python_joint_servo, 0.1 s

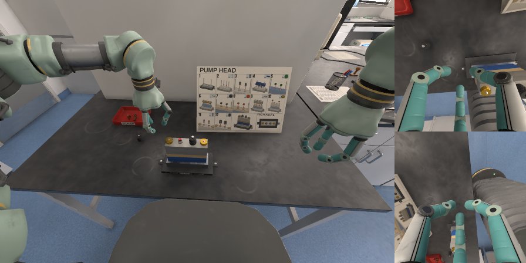R joints 111 62 -81 128 -114 133 60, 346 -290 1039, 0 0 -100, -77 64 0, 21, tips 0 -18 147, 16 10 146, -16 9 147. L joints 113 37 -105 102 -104 102 -36, 487 177 978, 0 0 -100, 40 -92 0, 42, tips 0 29 146, 25 -15 147, -25 -15 147. Torso joints 295. Base. Head 3 45. Camera 107 3 1332, 70 4 -71, 5 -100 0
right.servo_j([1.937, 1.090, -1.422, 2.227, -1.993, 2.316, 1.054])
right.gripper.move(0.021)
right.move_thumb(0.000, -0.018, 0.147)
right.move_index(0.016, 0.010, 0.146)
right.move_middle(-0.016, 0.009, 0.147)
left.servo_j([1.966, 0.641, -1.836, 1.786, -1.822, 1.787, -0.622])
left.gripper.move(0.042)
left.move_thumb(0.000, 0.029, 0.146)
left.move_index(0.025, -0.015, 0.147)
left.move_middle(-0.025, -0.015, 0.147)
torso.move(0.295)
base.move(0.000, 0.000, 0.000)
head.move(0.053, 0.785)

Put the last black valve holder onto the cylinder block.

right.move_middle(-0.016, 0.008, 0.146)
left.servo_j([1.909, 0.745, -1.871, 1.688, -1.890, 1.787, -0.302])
left.gripper.move(0.041)
